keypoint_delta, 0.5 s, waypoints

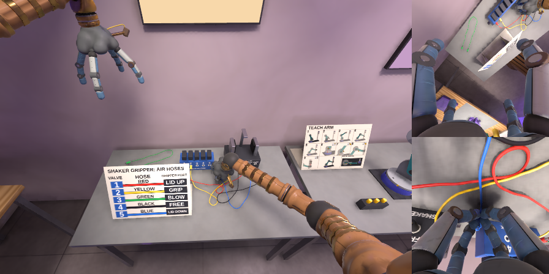R 82 936 637, -16 91 38, -90 -29 33, 5, tips 0 -12 177, 12 0 176, 0 12 177, -14 0 177. L -361 305 631, 0 100 0, 100 0 4, 195, tips 0 110 179, 110 0 179, 0 -110 179, -110 0 179. Base. Camera 962, 0 70 72, 100 0 0

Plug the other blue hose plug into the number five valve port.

R505495492498499499506503496t500507497i490500495m501489494r512500493 L500500500500500500500500500 B500500500
